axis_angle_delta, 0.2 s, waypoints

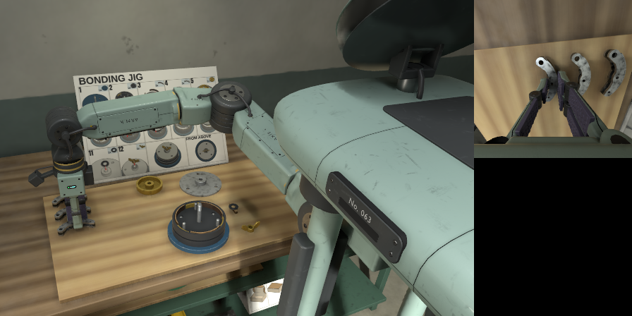R 593 449 39, 0 0 -100, 100 -5 0, 16. Base. Camera -271 462 726, 77 -37 -52, -39 -92 8

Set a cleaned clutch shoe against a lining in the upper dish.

position: -0.1 -0.1 1.1; gripper: 0.0
base: 0.0 0.0 0.0
